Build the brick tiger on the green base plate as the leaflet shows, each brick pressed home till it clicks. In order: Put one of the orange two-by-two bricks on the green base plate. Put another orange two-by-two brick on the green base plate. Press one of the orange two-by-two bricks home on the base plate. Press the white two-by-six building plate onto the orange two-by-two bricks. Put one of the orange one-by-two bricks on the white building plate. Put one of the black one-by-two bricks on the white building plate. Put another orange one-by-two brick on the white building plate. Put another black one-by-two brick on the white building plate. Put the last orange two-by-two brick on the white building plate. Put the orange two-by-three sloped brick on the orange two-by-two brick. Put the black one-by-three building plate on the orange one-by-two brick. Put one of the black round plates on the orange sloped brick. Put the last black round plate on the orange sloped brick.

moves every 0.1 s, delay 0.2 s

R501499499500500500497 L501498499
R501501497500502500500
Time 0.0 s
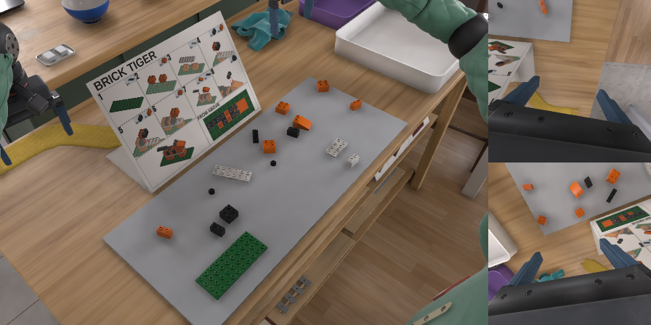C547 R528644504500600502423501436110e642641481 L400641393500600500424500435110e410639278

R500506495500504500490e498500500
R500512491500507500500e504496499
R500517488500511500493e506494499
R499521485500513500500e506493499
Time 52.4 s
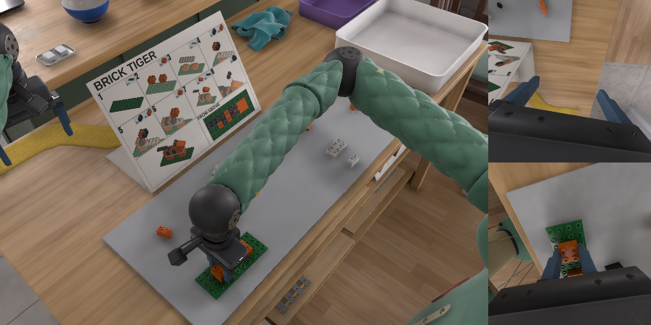C547 R485700357502600501426501567031e560647457 L400641392500600500424500435110e410638278

R500502500500502500500
R501502501500504500500
R501502501500502500500
R502502501500498500500
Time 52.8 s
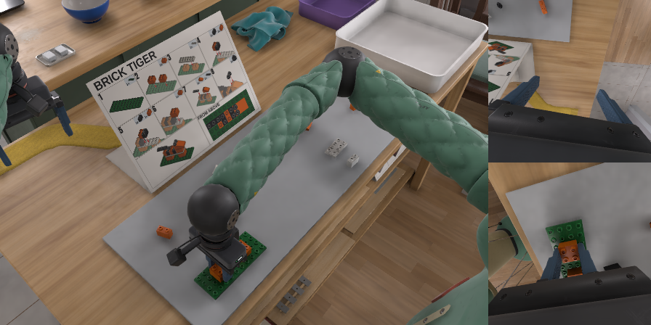C547 R485700357502600501427501569031e560647457 L400641392500600500424500435110e410638278

R502501502500496500500
R503502501500498500500
R503502500500502500500
R503502499500504500500
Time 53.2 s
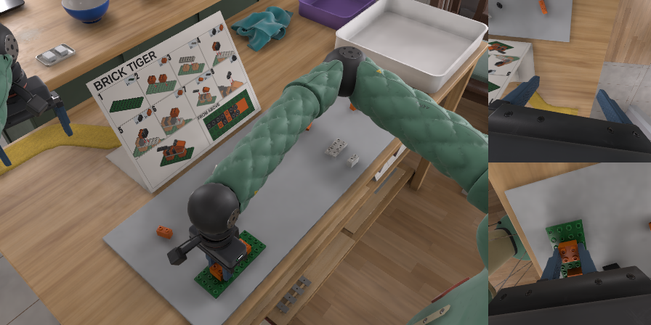C547 R485700358502600501425501567031e560647458 L400641392500600500424500435110e410638278

hold
R502502500
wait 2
R502503500500498500500
R502506500
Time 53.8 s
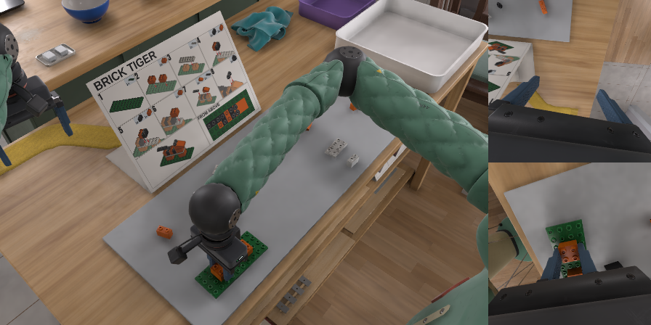C547 R485700358502600501428501569031e560647458 L400641392500600500424500435110e410638278

R502509500
R502510500
R502511500
R502512500
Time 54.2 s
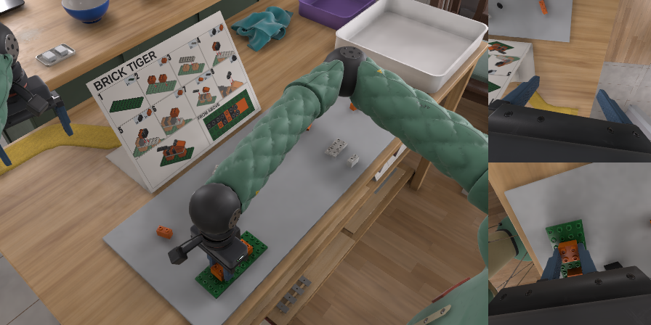C547 R486700358501600501427501568031e560647458 L400641392500600500424500435110e410638278

hold
hold
hold
R502513500
R502512500
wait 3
R502511500
hold
R502510500
R503509500
hold
hold
R502511500
R502513500500500500500
R502515500
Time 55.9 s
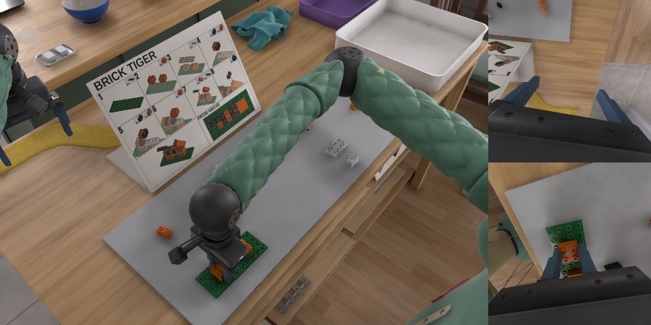C547 R486700358501600501427501568031e560648458 L400641392500600500424500435110e410639278

R502516500
R502517500
hold
R503518500
hold
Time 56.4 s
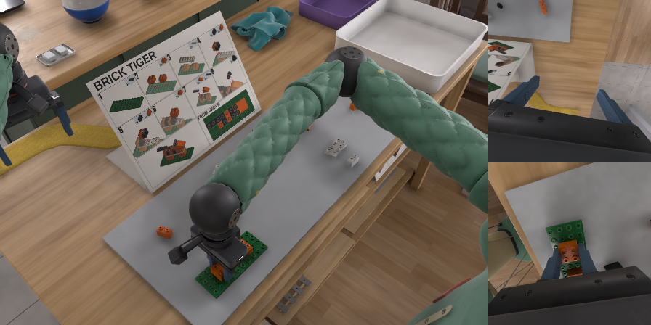C547 R486700358501600501427501568031e560648458 L400641392500600500424500435110e410639278

R503517500
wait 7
R503514500
R503510500
R503507500
R503504500
R503502500
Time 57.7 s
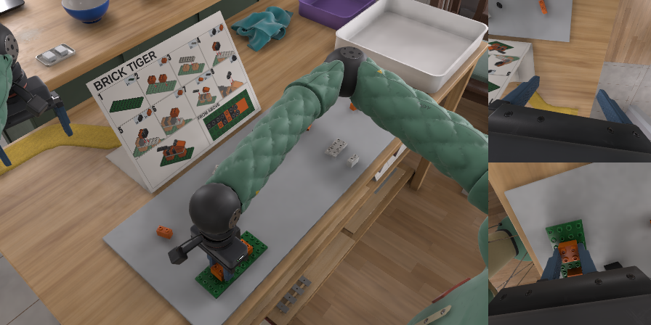C547 R486700358501600501427501568031e561648458 L399642392500600500424500435110e410639278

R503501500
R502500500
hold
hold
hold
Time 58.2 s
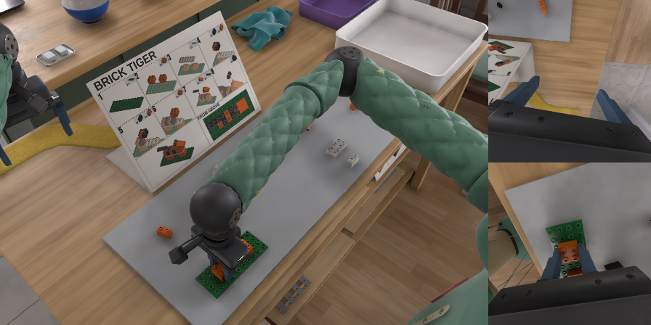C547 R486700358502600501427501568031e561647458 L400641392500600500424500435110e410638278

R501498499
hold
R501497500
hold
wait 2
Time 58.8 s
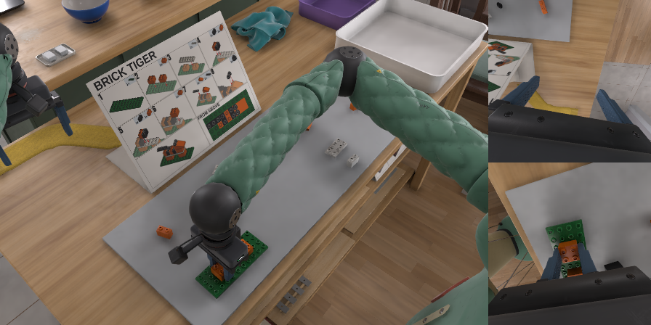C547 R486700358502600501427501568031e561647458 L400641392500600500424500435110e410638278

hold
R501500500
R502501500
hold
R501500500
hold
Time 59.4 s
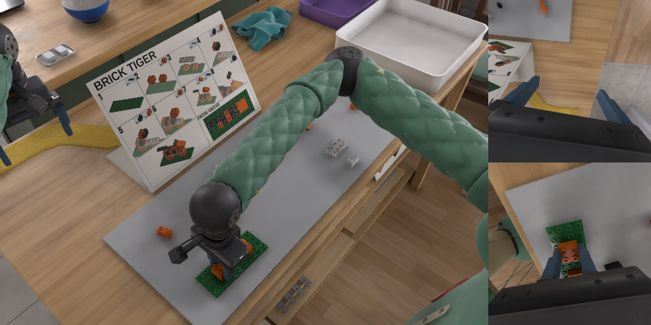C547 R486700358502600501427501568031e561647458 L400641392500600500424500435110e410638278

hold
hold
hold
R501499500500500500515
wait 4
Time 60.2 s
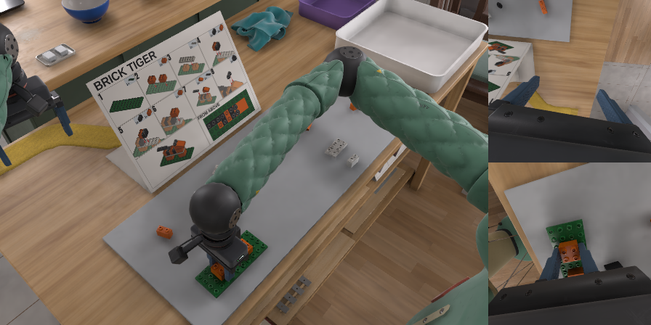C547 R486700358502600501427501568046e561647458 L400641392500600500424500435110e410638278

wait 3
R504498502
R507497505
R511497509
R514497512
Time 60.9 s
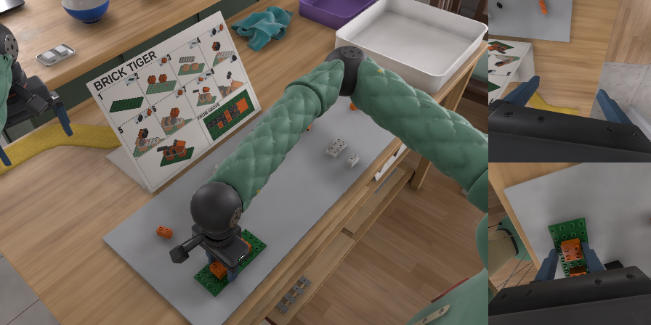C547 R487700359502600501427501568046e562647459 L400641392500600500424500435110e410638278

R515499514
R515500515
R514500514
R513500512
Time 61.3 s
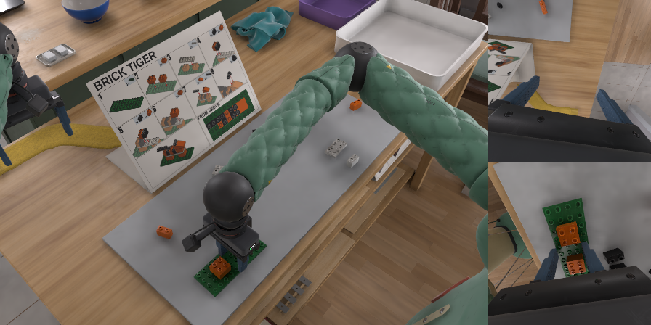C547 R493700365501600501427501568046e570648464 L400641392500600500424500435110e410638278

R510500508
R506500505
R503500502
hold
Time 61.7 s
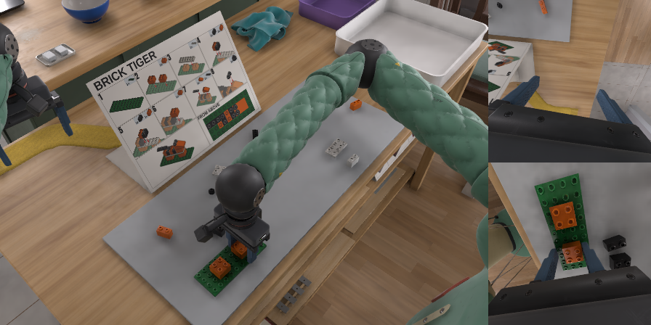C547 R497700369501600501427501568046e575648467 L400641392500600500424500435110e410638278

hold
R501497500
R501495500
R500495502
R499497503
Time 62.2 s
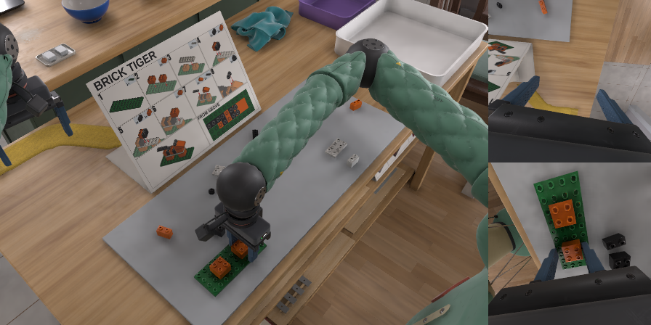C547 R497700370502600501427501568046e575648467 L400641392500600500424500435110e410639278

R499498502
hold
R501499500
hold
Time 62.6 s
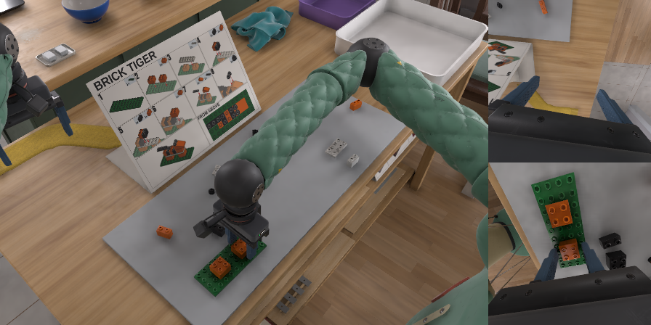C547 R496699371502600501427501568046e575647467 L400641392500600500424500435110e410638278

hold
hold
R502498500500500500472
hold
R501499500
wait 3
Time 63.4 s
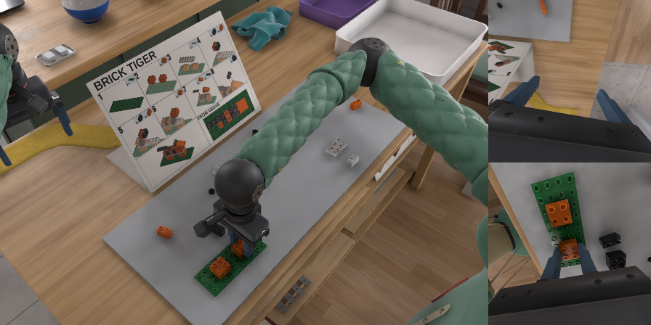C547 R496699371502600501427501568030e576647467 L400641392500600500424500435110e410638278

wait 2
R501501499
R501503499
R501506500
R501509500
R501511500
R501513500
hold
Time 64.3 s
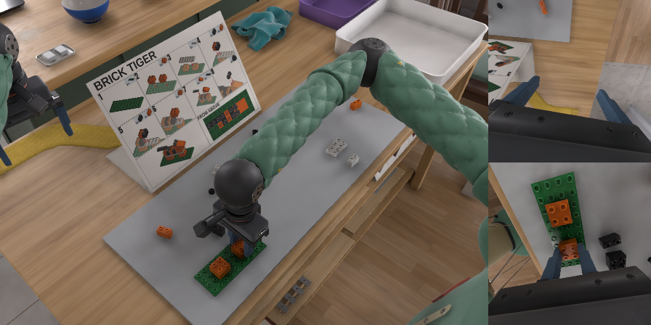C547 R496699371502600501427501568030e575648467 L400641392500600500424500435110e410638278

R501514500
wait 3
R501513500
hold
hold
R501510500
R501506500
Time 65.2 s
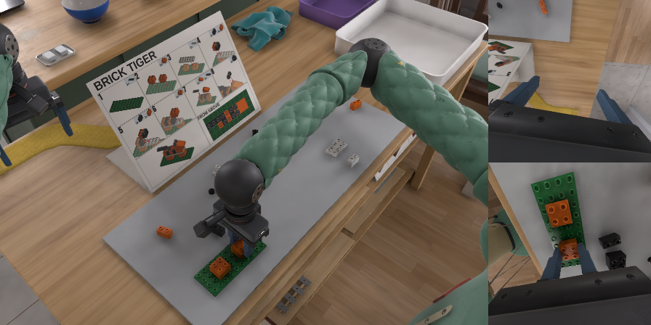C547 R496699371502600501427501568030e575648467 L400641392500600500424500435110e410639278

R501502500
R501499499
R502497499
R502496499
hold
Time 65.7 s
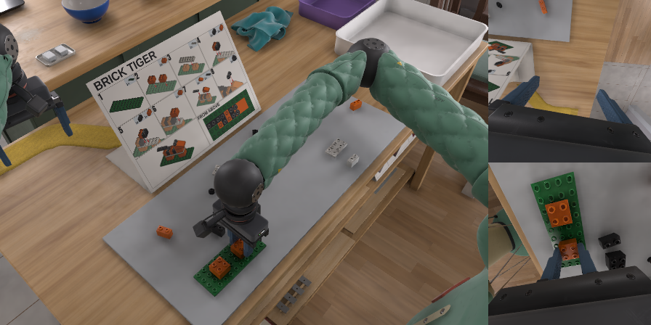C547 R496699371502600501427501568030e575648467 L399642393500600500424500435110e410639278

hold
hold
hold
R502500500
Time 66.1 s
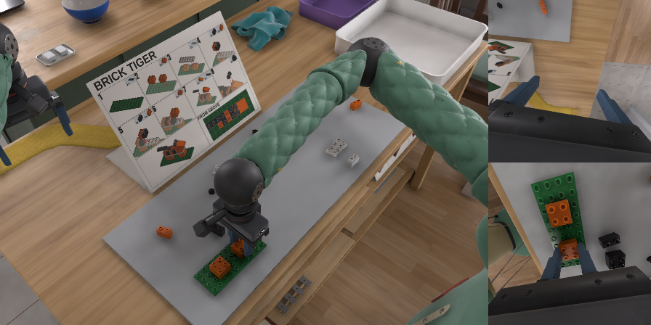C547 R496698371502600501427501568030e575647467 L400641392500600500424500435110e410638278

R502501500
hold
R501500500
hold
hold
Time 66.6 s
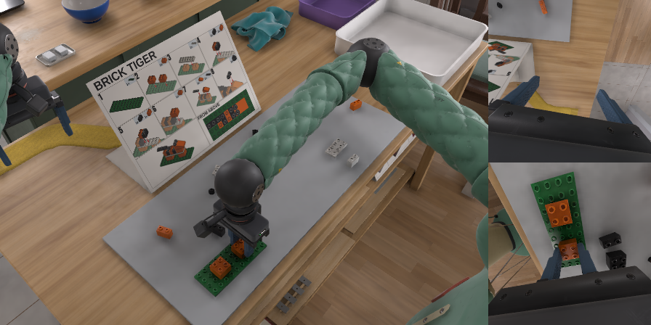C547 R496699371502600501427501568030e576648467 L400641392500600500424500435110e410638278

R501499500500500500514
hold
hold
hold
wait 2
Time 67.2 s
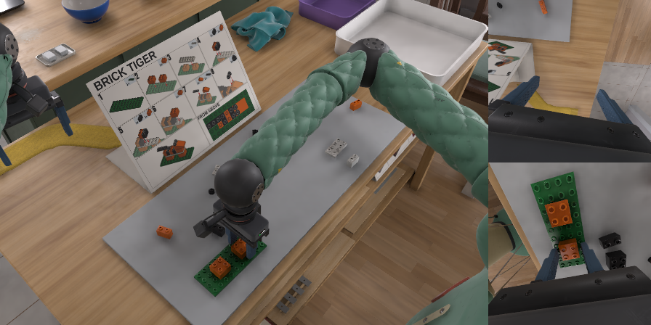C547 R496699371502600501427501568044e576648467 L400641392500600500424500435110e410638278

R501491499
R501483501500501500500
R501480509500505501500
R500481519500510501500
R499488526500514500500
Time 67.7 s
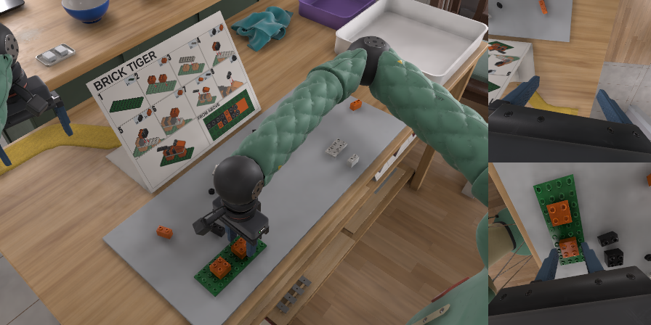C547 R496695371502600501428501569044e577645467 L400641392500600500424500435110e410638278

R498495530500516500500
R498499531500517500500
R498499529500517500503
R498499529500517500500
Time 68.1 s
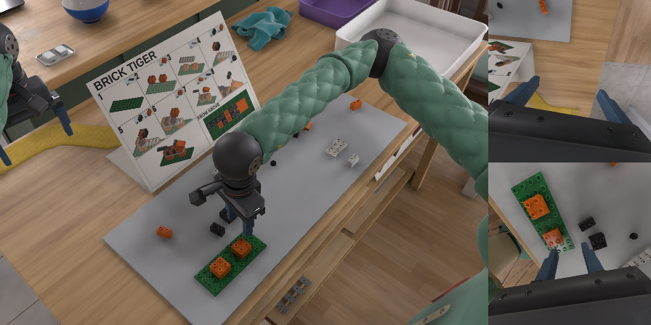C547 R495691382501600500442501582044e583643470 L400641392500600500424500435110e410638278

R497499528500517500500
R498499530500517500500e514501505
R499500530501517500500e514500505
R499499531501518500500e514501505
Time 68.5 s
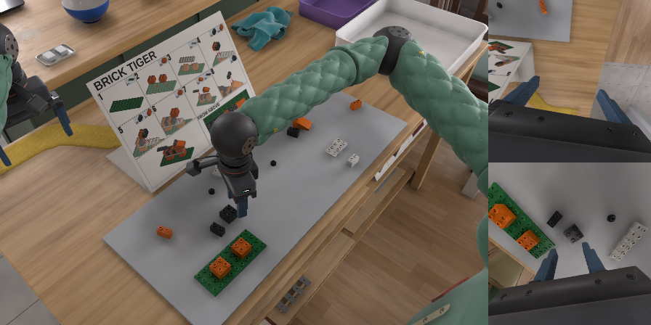C547 R493691396502600499468501595047e592643474 L400641392500600500424500435110e410638278

R499499530500517500500
R499499530500517500500
R498499530500517500503
R499498530501517500500
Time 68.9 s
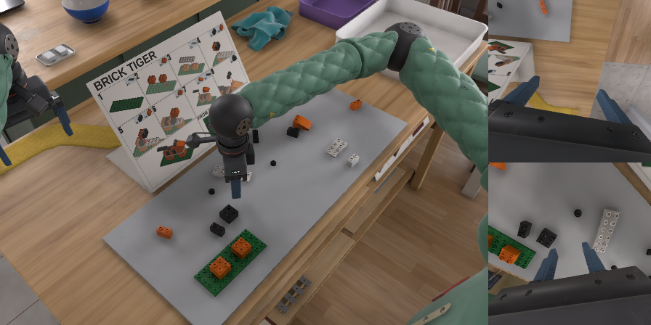C547 R492691410502600499495501600047e599643476 L400641392500600500424500435110e410638277

R500500530501516501500
R499506525500514501500
R499512519500511500500
R500513510
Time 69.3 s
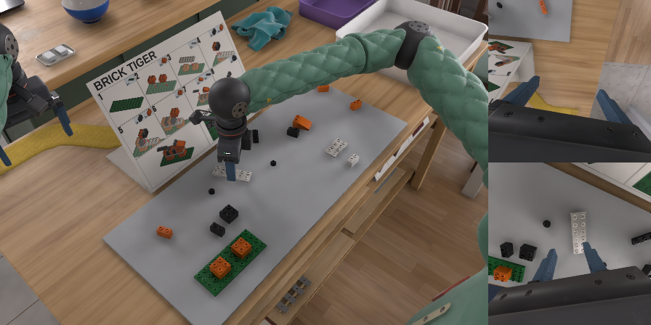C547 R491692423501600499520501598050e605644478 L400641392500600500424500435110e410638277

R500511503
R501506500
hold
R501498499500501500500
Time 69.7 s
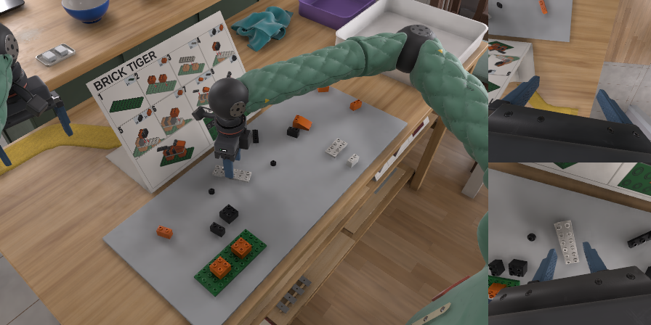C547 R490698427502600499527501596050e605647478 L400641392500600500424500435110e410638277

hold
hold
R501501500500500501497
R500504499500500501496
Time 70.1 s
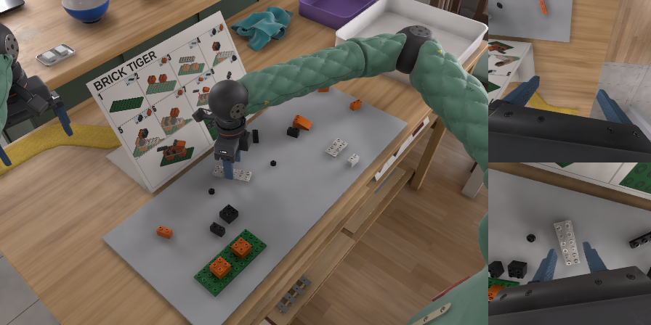C547 R490698427502600499528501596050e605647478 L400641392500600500424500435110e410638277

R500508499
R501509499
R502508499
R501504499
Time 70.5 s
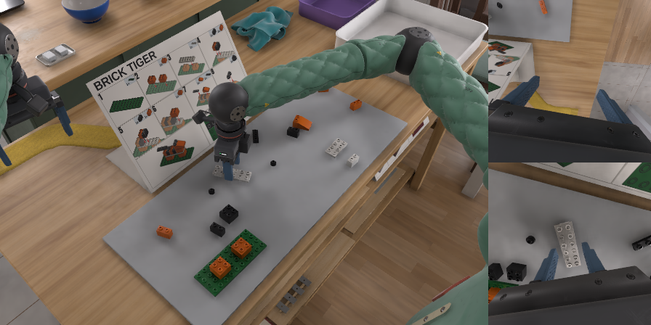C547 R490701426501600499528501596046e605649478 L400641392500600500424500435110e410638277

hold
R501499500
hold
hold
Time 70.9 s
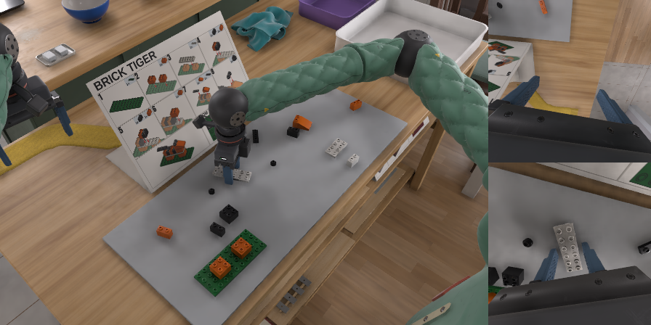C547 R490703426501600499528501596046e605649478 L400641392500600500424500435110e410638277

R501499500500500500472
hold
hold
hold
hold
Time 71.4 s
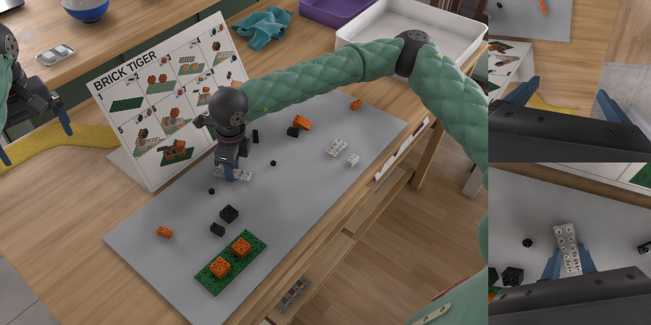C547 R490703426501600499528501596031e605649478 L400641392500600500424500435110e410638277

hold
R502491499
R502483499
R502472499e495487498
R502465496500498500500e495484498
R501472485500492500500e490490497
